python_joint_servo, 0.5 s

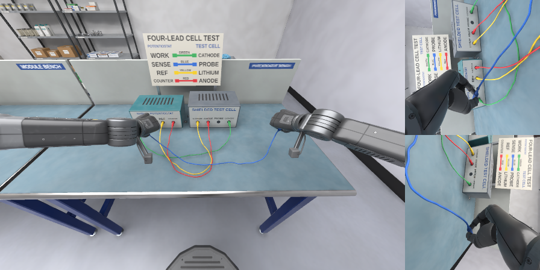R joints 100 69 -102 112 44 -47 2, 556 -345 137, 50 -49 -71, 69 72 0, 1, tips 15 36 124, 16 60 125, 7 45 64, -10 42 57, -22 42 52. L joints 117 50 -123 121 35 -60 36, 533 238 136, 47 53 -71, -75 66 0, 1, tips 15 -36 124, 16 -59 126, 6 -45 64, -10 -42 57, -22 -41 52. Torso joints 278. Base. Head 0 40. Camera 103 -1 522, 73 0 -68, 0 -100 0
right.servo_j([1.745, 1.209, -1.773, 1.963, 0.775, -0.818, 0.035])
right.gripper.move(0.001)
right.move_thumb(0.015, 0.036, 0.124)
right.move_index(0.016, 0.060, 0.125)
right.move_middle(0.007, 0.045, 0.064)
right.move_ring(-0.010, 0.042, 0.057)
right.move_little(-0.022, 0.042, 0.052)
left.servo_j([2.045, 0.873, -2.155, 2.113, 0.614, -1.054, 0.627])
left.gripper.move(0.001)
left.move_thumb(0.015, -0.036, 0.124)
left.move_index(0.016, -0.059, 0.126)
left.move_middle(0.006, -0.045, 0.064)
left.move_ring(-0.010, -0.042, 0.057)
left.move_little(-0.022, -0.041, 0.052)
torso.move(0.278)
base.move(0.000, 0.000, 0.000)
head.move(-0.002, 0.699)

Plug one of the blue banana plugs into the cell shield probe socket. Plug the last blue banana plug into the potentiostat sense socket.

right.servo_j([1.734, 1.057, -1.794, 1.890, 0.821, -0.705, -0.048])
right.gripper.move(0.000)
right.move_thumb(0.016, 0.043, 0.122)
right.move_index(0.016, 0.053, 0.123)
right.move_ring(-0.010, 0.043, 0.056)
right.move_little(-0.021, 0.041, 0.051)
left.servo_j([1.990, 0.966, -2.137, 2.012, 0.618, -0.766, 0.376])
left.move_thumb(0.016, -0.042, 0.122)
left.move_index(0.017, -0.053, 0.123)
left.move_ring(-0.010, -0.043, 0.056)
left.move_little(-0.021, -0.041, 0.052)
